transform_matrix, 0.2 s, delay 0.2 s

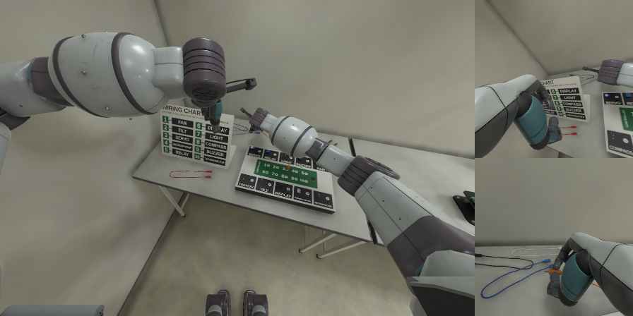R 884 -101 97, 26 29 -92, 76 -65 1, 0, tips 25 43 133, 27 69 135, 9 56 79. L 565 83 388, 0 0 -100, -94 -34 0, 9, tips 24 -37 133, 26 -80 135, 8 -54 93. Base. Head 0 51. Camera 134 0 740, 63 0 -78, 0 -100 0
right matrix: 0.596 0.759 0.263 0.884 0.701 -0.651 0.290 -0.101 0.392 0.012 -0.920 0.097; gripper: 0.000; thumb: 0.025 0.043 0.133; index: 0.027 0.069 0.135; middle: 0.009 0.056 0.079
left matrix: 0.343 -0.939 0.002 0.565 -0.939 -0.343 0.005 0.083 -0.004 -0.003 -1.000 0.388; gripper: 0.009; thumb: 0.024 -0.037 0.133; index: 0.026 -0.080 0.135; middle: 0.008 -0.054 0.093
base: 0.000 0.000 0.000
head: 0.000 0.888

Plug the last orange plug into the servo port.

right matrix: 0.523 0.847 0.098 0.866 0.839 -0.532 0.118 -0.107 0.152 0.021 -0.988 0.122; thumb: 0.027 0.054 0.128; index: 0.029 0.060 0.131
left matrix: 0.343 -0.939 0.002 0.565 -0.939 -0.343 0.004 0.082 -0.003 -0.003 -1.000 0.388; gripper: 0.010; index: 0.026 -0.079 0.135; middle: 0.008 -0.055 0.093
head: -0.001 0.885
